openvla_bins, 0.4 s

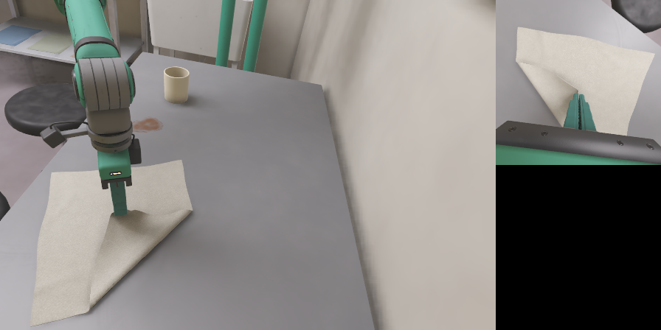R -257 85 666, -16 75 64, -35 -65 68, 2. Camera 583, 16 -75 -64

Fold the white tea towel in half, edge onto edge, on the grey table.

125 86 177 119 171 164 6
